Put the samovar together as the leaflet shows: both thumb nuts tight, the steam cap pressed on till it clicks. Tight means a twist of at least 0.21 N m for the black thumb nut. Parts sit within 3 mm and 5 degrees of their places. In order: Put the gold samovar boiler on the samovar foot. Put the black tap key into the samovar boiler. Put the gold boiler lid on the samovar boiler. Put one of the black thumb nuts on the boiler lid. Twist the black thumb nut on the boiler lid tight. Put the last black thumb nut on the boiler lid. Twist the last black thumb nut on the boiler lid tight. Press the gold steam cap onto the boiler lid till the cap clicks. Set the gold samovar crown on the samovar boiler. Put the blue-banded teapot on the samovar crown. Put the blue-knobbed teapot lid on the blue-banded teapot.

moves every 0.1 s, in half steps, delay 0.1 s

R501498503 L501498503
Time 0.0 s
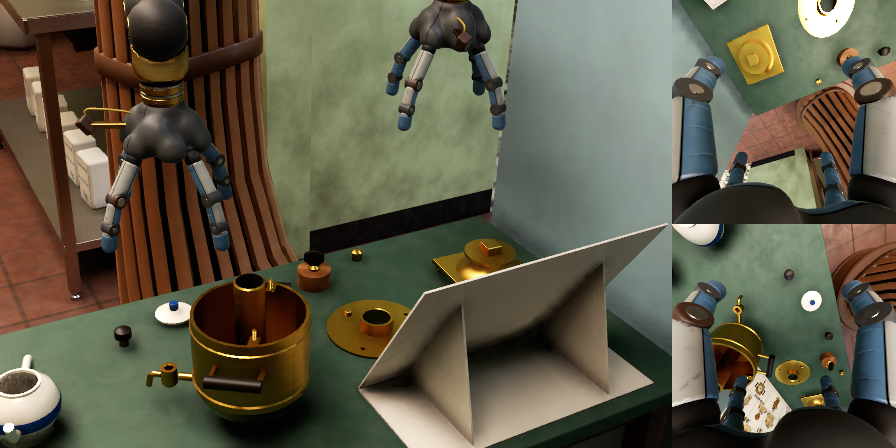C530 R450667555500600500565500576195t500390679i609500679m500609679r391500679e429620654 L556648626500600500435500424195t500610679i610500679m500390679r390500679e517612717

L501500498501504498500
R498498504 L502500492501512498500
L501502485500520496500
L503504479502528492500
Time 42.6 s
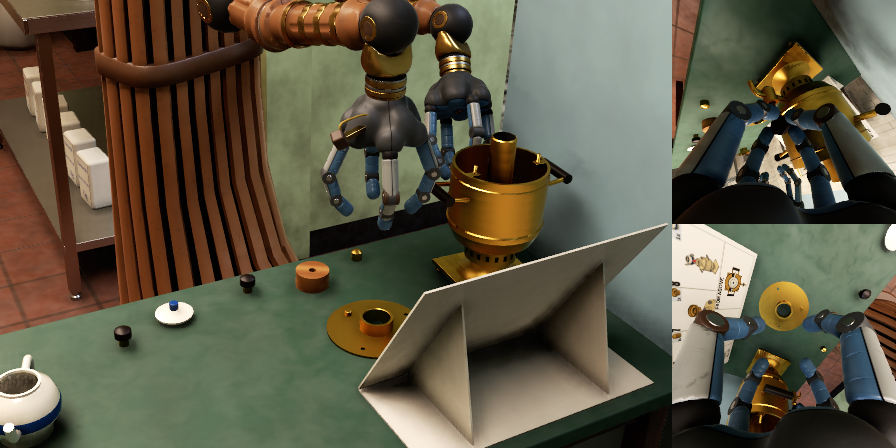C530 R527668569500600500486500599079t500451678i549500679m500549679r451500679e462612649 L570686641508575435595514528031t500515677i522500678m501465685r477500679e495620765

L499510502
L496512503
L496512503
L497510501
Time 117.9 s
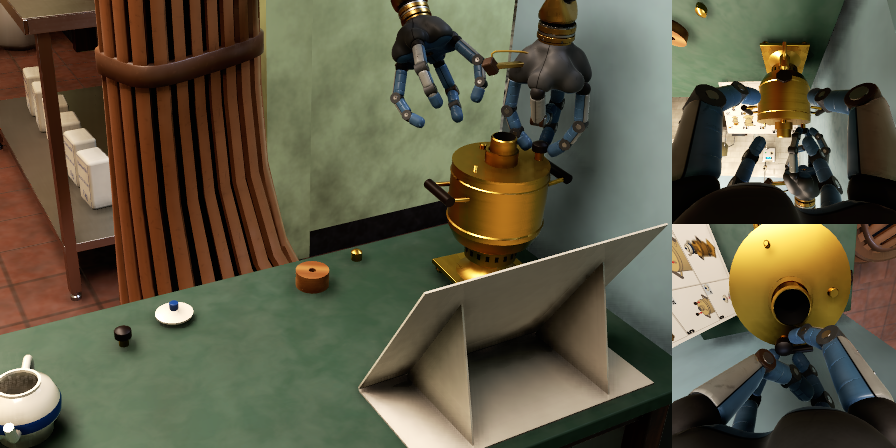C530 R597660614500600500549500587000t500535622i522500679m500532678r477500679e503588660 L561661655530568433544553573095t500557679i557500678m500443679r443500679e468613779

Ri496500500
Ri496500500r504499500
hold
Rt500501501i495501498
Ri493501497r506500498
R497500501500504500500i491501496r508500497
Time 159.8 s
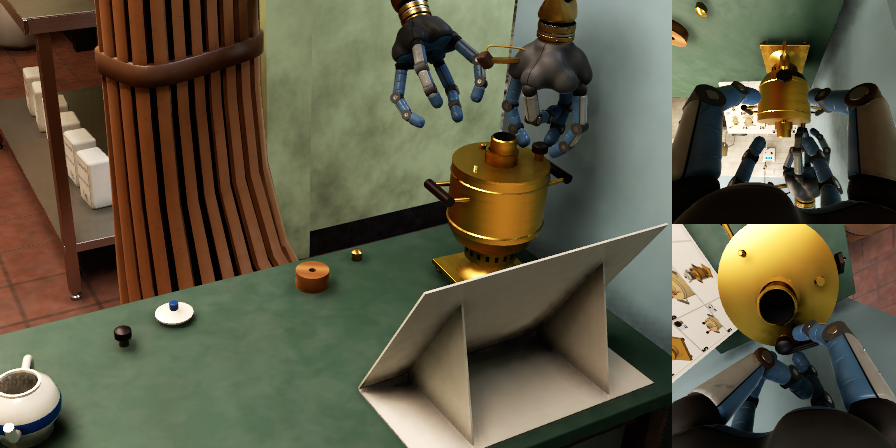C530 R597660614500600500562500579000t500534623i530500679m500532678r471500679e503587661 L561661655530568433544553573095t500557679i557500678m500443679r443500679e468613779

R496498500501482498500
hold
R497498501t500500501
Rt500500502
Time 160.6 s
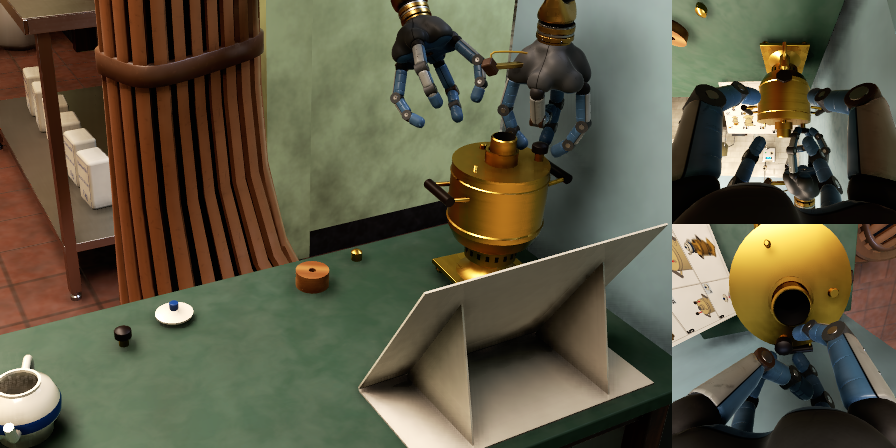C530 R597660614500600500548500588000t500534622i530500679m500532678r471500679e502588659 L561661655530568433544553573095t500557679i557500678m500443679r443500679e468613779

R497498501
Rt500500501
Rt500500502i496500500r504500500
Rt500500501
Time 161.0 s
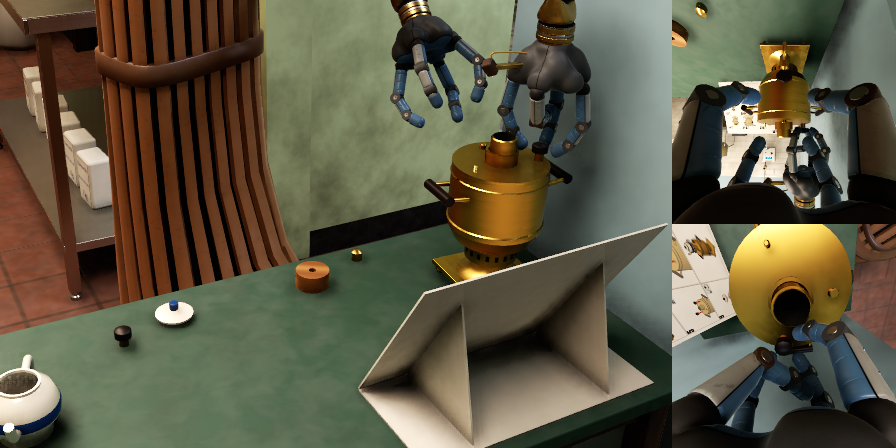C530 R597660614500600500548500588000t500534622i530500679m500532678r471500679e502588659 L561661655530568433544553573095t500557679i557500678m500443679r443500679e468613779

Rt500500499i496500500r504500500
Ri496500500r504500500
Ri496500500r504500500
Ri496500500r504500500
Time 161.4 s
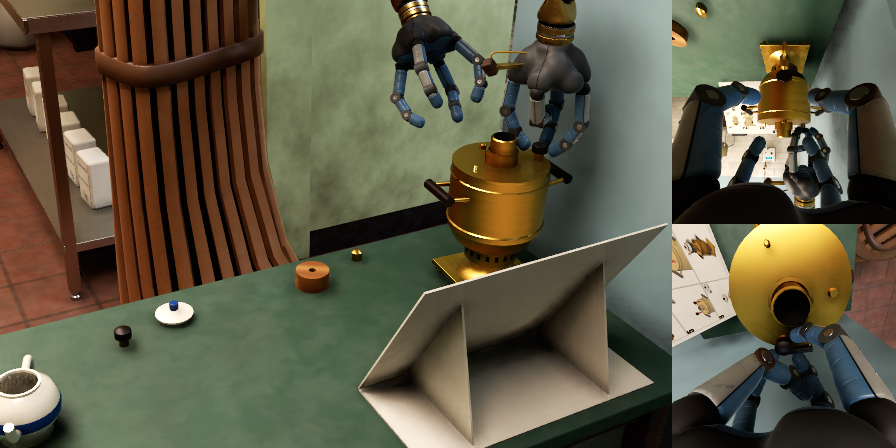C530 R597660614500600500548500588000t500534622i525500679m500532678r476500679e502588659 L561661655530568433544553573095t500557679i557500678m500443679r443500679e468613779

Rt500500499i496500500r504500500
Rt500500498i496500500r504500500
Rt500500499i496500500r504500500
Ri496500500
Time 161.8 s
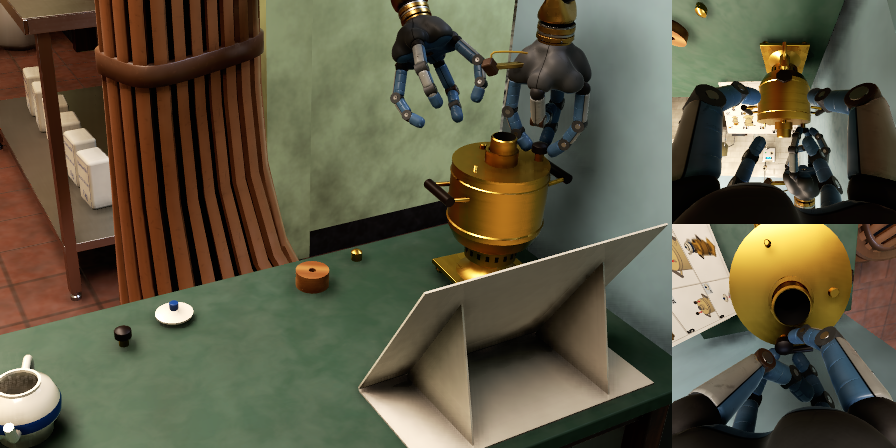C530 R597660614500600500548500588000t500534620i522500680m500532678r477500680e502588659 L561661655530568433544553573095t500557679i557500678m500443679r443500679e468613779

Rt500500502i495500499
Ri494499498r505500499
Ri491499496
R496500500500506500500r507499498
R496502500500534500500t500499499r509499496
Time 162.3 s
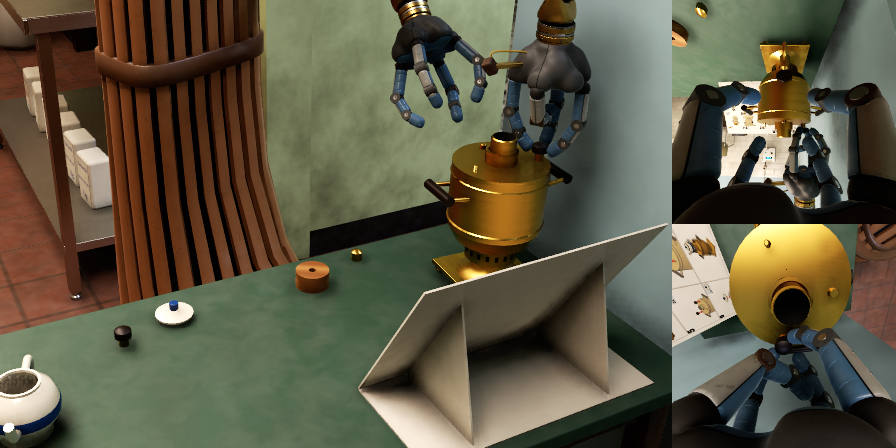C530 R597660614500600500548500588000t500534622i520500681m500532678r477500681e502588659 L561661655530568433544553573095t500557679i557500678m500443679r443500679e468613779

R497502501500564500500
R497500501502578501500e515486514
R496500498502576501500t500500498i496503498
R497500501499548502500t500500499i496504497
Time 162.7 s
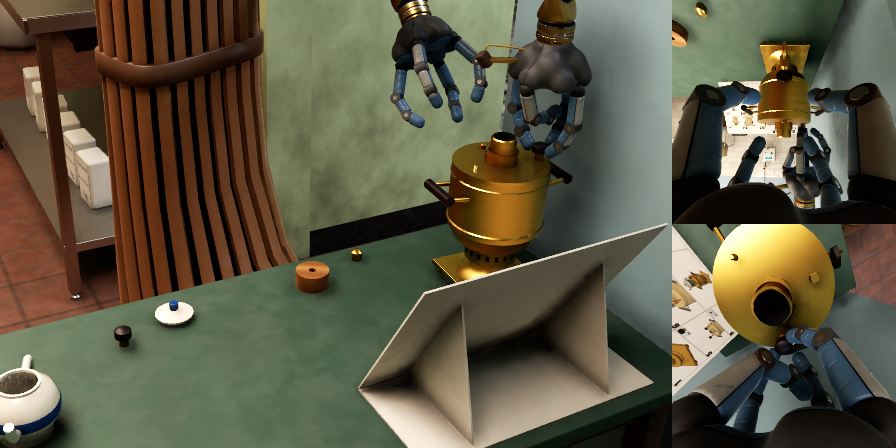C530 R597660615500600501579499562000t500534621i520498681m500532678r478501681e503587662 L561661655530568433544553573095t500557679i557500678m500443679r443500679e468613779

R496500500t500501500i495506497
R496500500500502500500t500501502i492506496
Ri491505495
R497500501500506500500i491502496
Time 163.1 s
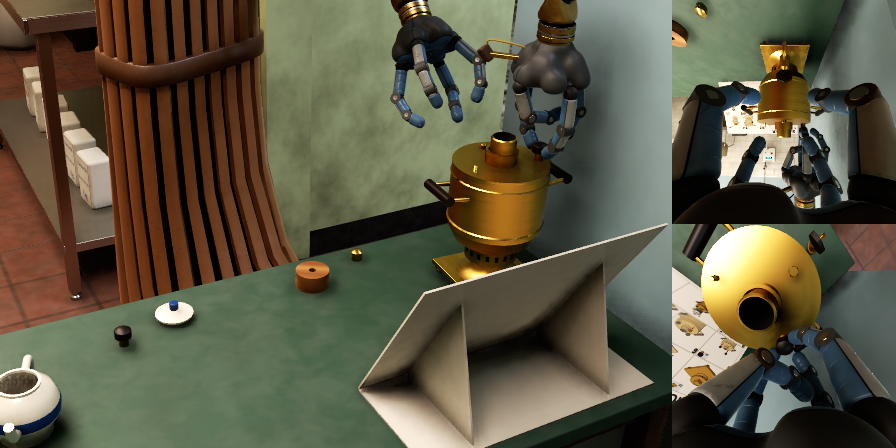C530 R597660614500600500590500543000t500534621i521502680m500532678r478500681e504586663 L561661655530568433544553573095t500557679i557500678m500443679r443500679e468613779

R497498501500534500500
R498498499500564500500
R500500500500578500500
R497498501500574500500
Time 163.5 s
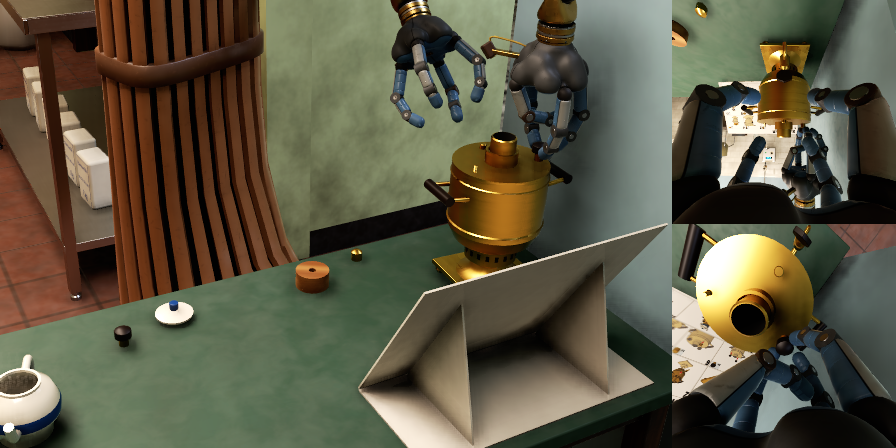C530 R597660614500600500598500519000t500535622i521503680m500532678r479499681e505586664 L561661655530568433544553573095t500557679i557500678m500443679r443500679e468613779

R497498501500546500500
R498500499500516500500
hold
hold
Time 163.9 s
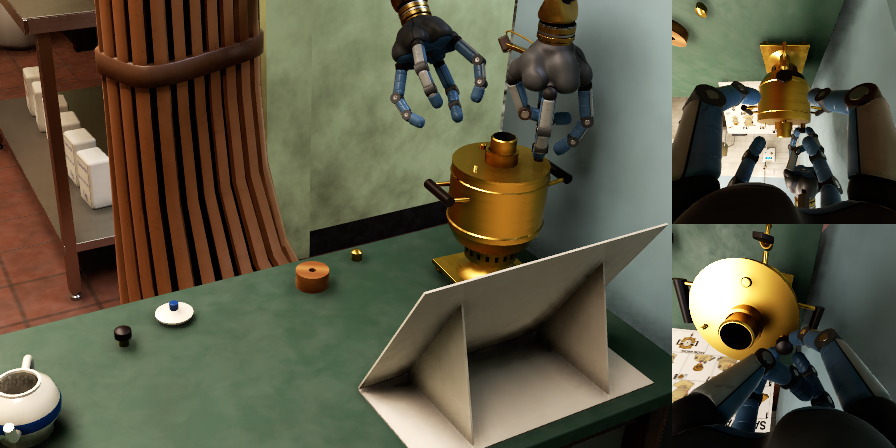C530 R597660614500600500599500483000t500535622i521503680m500532678r479499681e506585665 L561661655530568433544553573095t500557679i557500678m500443679r443500679e468613779

R496500500500534500500e509492509
R497500501500568500500
R498500499500580500500
R498500499500574500500
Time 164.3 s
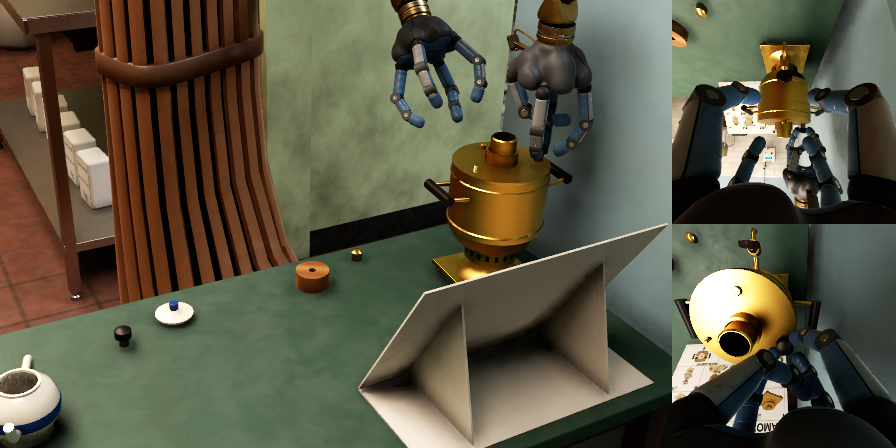C530 R597660614500600501591500459000t500535622i521503680m500532678r479499681e507584667 L561661655530568433544553573095t500557679i557500678m500443679r443500679e468614779

R496500500500546500500
hold
hold
hold
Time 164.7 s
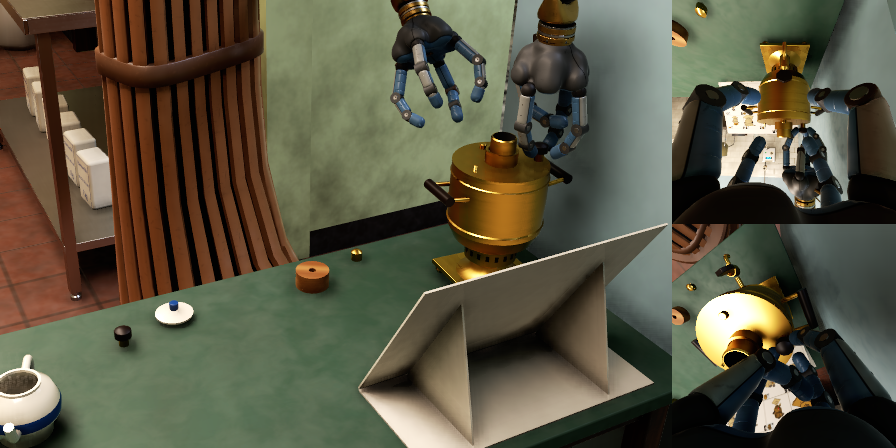C530 R597660614500600501570500429000t500535622i521503680m500532678r479499681e508583669 L561661655530568433544553573095t500557679i557500678m500443679r443500679e468614779

Ri504500500r496500500
hold
Rt500499499i504500500r496500500
Ri505500500r495500500
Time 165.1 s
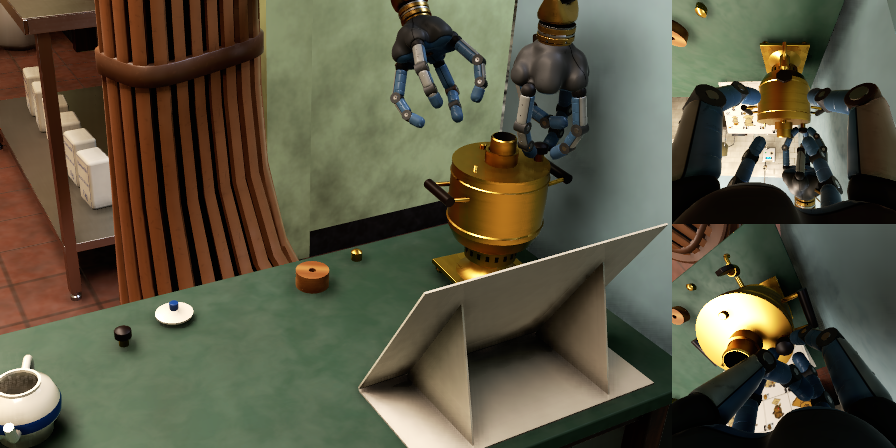C530 R597660614500600501571500429000t500535622i523503680m500532678r476499681e508583669 L561661655530568433544553573095t500557679i557500678m500443679r443500679e468614779

Rt500499499i504499500
Rt500500499i504498500r496501500
Ri503497499r497501499
Rt500500501
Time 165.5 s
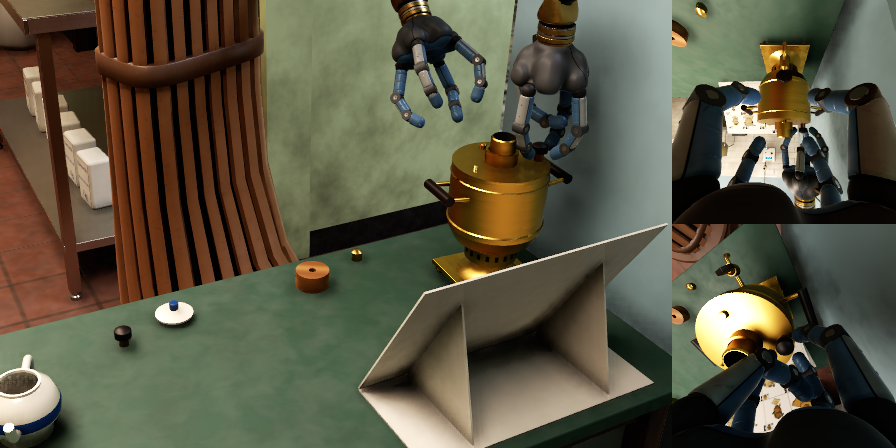C530 R597661614500600501571500429000t500534620i528502680m500532678r472499680e508583669 L561661655530568433544553573095t500557679i557500678m500443679r443500679e468614779

Rt500500502i501499499r499500499
hold
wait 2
R497498501500460500500
R497498501500418500500t500500501
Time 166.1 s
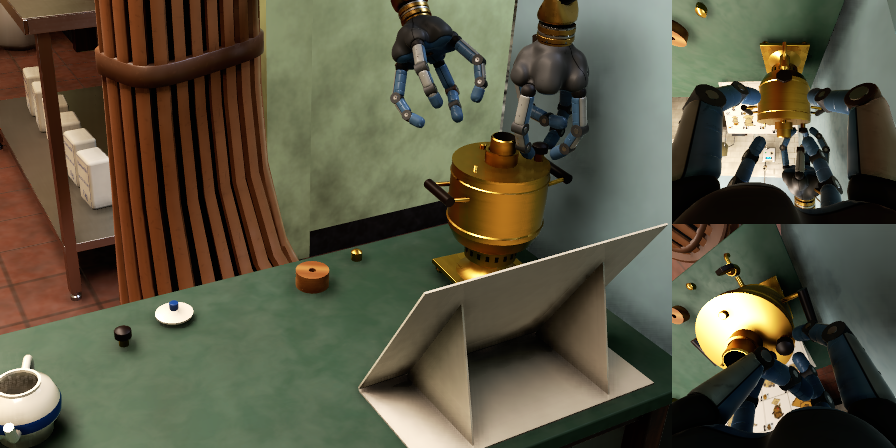C530 R597661614500600501571500429000t500534622i530500679m500532678r470500679e508583669 L561661655530568433544553573095t500557679i557500678m500443679r443500679e468614779

R496498498500404500500t500501500e494506484
R496498498501404498500t500500499
R498498499501404498500t500500499
R496498500500404500500
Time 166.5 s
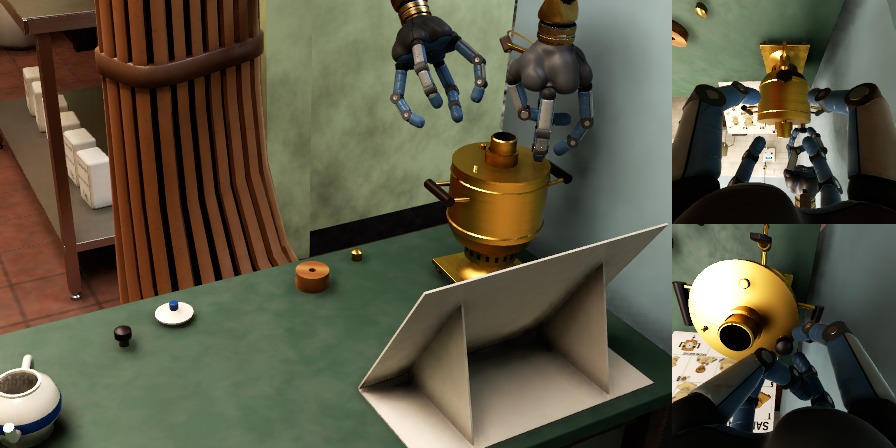C530 R597660614500600500599500489000t500535622i530500679m500532678r470500679e506585666 L561661655530568433544553573095t500557679i557500678m500443679r443500679e468614779

R496498500500404500500
R498498499501404498500t500500501e495502482
R498498499501404498500t500500503
R497498501500412500500t500500501
